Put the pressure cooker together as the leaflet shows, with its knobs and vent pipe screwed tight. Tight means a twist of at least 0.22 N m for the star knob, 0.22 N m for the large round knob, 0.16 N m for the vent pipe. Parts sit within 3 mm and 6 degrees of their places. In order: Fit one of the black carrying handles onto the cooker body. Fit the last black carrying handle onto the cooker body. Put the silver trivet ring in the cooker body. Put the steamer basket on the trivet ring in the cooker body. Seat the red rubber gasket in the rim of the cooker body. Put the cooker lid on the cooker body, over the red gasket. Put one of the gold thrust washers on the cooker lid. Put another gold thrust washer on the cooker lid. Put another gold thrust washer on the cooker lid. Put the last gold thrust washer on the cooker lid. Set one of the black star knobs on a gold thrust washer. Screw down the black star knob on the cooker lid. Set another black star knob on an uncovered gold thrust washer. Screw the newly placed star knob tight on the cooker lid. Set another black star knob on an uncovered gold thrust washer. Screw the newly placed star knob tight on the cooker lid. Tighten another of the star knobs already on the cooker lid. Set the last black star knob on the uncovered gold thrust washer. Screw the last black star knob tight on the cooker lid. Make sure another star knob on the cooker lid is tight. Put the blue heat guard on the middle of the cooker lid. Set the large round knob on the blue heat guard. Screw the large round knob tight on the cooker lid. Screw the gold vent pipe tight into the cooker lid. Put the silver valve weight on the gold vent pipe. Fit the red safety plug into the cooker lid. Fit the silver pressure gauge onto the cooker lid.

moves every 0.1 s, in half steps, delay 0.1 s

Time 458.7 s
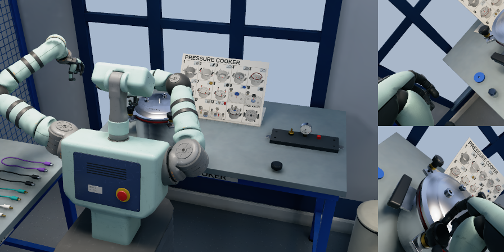C531 R438722651500600500567500574020t509517590i514562592m506537554e492670603 L383694670500600500469500405028t513489591i513433592m506463562e327678600

R505496496500434500500t500497500i500502500e565542522 Le501500504
R505496494500416500500
R503496497500414500500t502500500m500500504
R499498498500412500500t503500500m500500505
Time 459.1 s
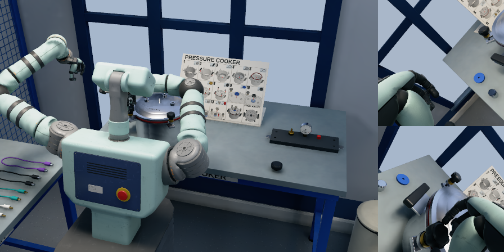C531 R439721651501600500525500597024t509514590i514564592m506536554e503677606 L384693670500600500469500405028t513489591i513433592m506463562e327678600

R498498499501412502500t503500500i499501500m500500505
R499498498501412502500t502500500m499500504
R504498499501412502500t502501500i500498500m499500504e536580502
R503498497500412500500t502505500i501495500
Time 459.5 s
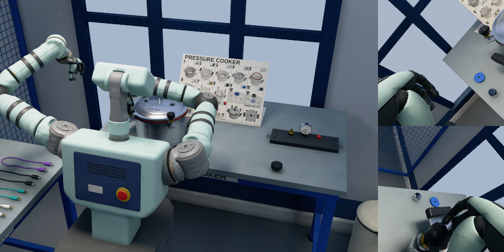C531 R438721651500600500459500591024t512514591i513565592m505536561e517693608 L383694670500600500469500405028t513489591i513433592m506463562e327678600

R501498496500414500500
R499498498501442502500
Rt499499500i500497499
R501498498500524500500t499503499i501495498m500500498
